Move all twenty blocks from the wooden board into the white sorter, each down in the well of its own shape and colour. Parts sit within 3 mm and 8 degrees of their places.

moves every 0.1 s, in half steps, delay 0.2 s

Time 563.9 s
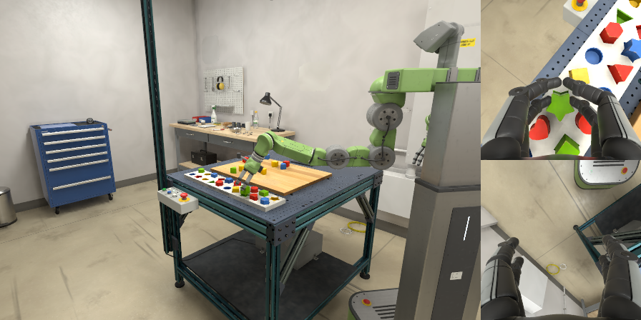C515 R775613637500600500401500488126t518426647i518574647m482574647r482426647e753574568 L499616559451586510520500598001t518510643i518493641m482479646r482520646e605577538

hold
L502500497
Le494512501
hold
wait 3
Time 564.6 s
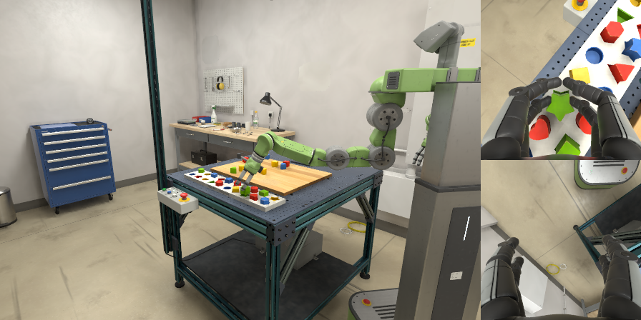C515 R775613637500600500401500488126t518426647i518574647m482574647r482426647e753574568 L500617559451586510520500598001t518510643i518493641m482479646r482520646e604578538

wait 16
L502500501500498500500
L499506502
L499508502
L500508500
L501508498500500500500
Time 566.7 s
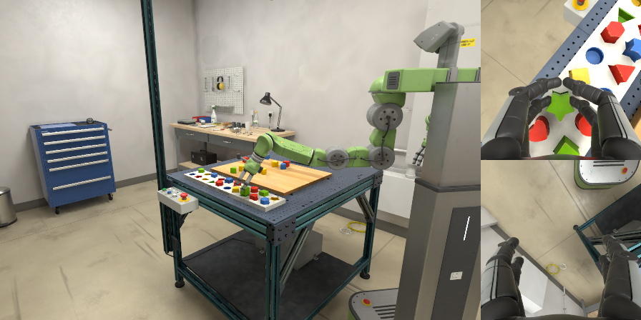C515 R775613637500600500401500488126t518426647i518574647m482574647r482426647e753574568 L499618559451586510519500598001t518510643i518493641m482479646r482520646e604578538

L502510497r500485495
L502512497t500503501i500497501m500512496r500489496
L503512500t500507503i500491504m500505499r500495499
L503510500t500509504i500487505m500501501r500499501
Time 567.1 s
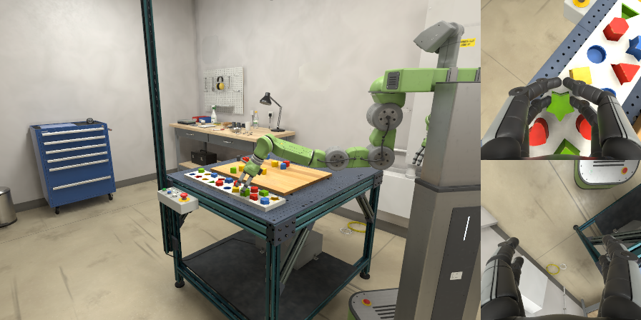C515 R775613637500600500401500488126t518426647i518574647m482574647r482426647e753574568 L499620559451587510519500598001t518510643i518493641m482479646r482520646e604579538

L501506498t500507503r500499501
L501502498r500499500
Lr500498499
Lm500503499
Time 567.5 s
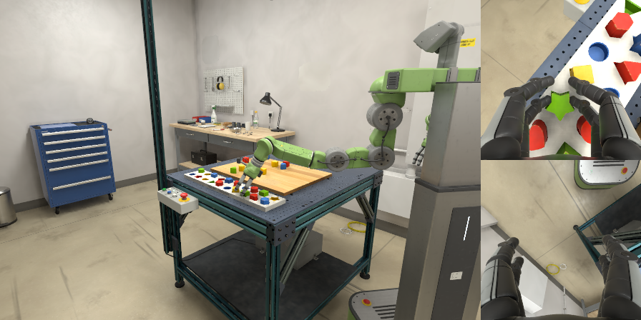C515 R775613637500600500401500488126t518426647i518574647m482574647r482426647e753574568 L499623560451587510519500598022t518519647i518481646m482478647r482522647e605580538

Lr500497499
Lm500504499
hold
Lt500506500i500494500m500498499r500503499
Lt500511500i500489500m500492499r500509499
Lm500491499r500510499
Lm500493500r500507500
Lr500502501
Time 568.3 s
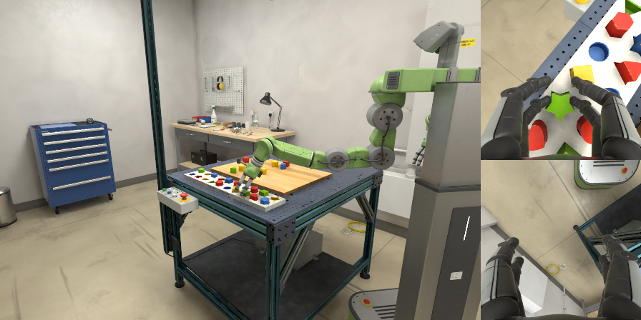C515 R775613637500600500401500488126t518426647i518574647m482574647r482426647e753574568 L499623560451587510519500598038t518528647i518473647m482474646r482526646e605580538

hold
L501492498
L501482498
L503468500
